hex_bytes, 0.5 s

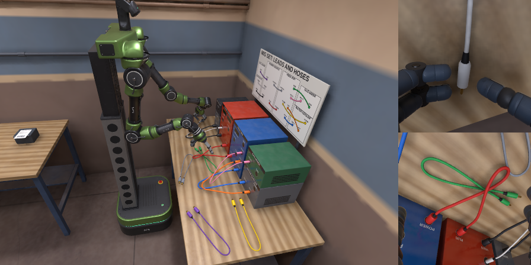R 57 861 1087, 17 95 26, -84 0 54, 126, tips 0 -75 146, 12 74 147, -12 74 147. L 52 1038 1726, 5 99 11, -90 0 43, 24, tips 0 21 129, 12 -21 130, -12 -20 130. Base. Camera 1061, 2 56 83, 100 -4 0

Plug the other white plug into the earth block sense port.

80080080080080080000080080080080080080080080080080E7FA89A800800800CFE800800800800800800800800800800800800
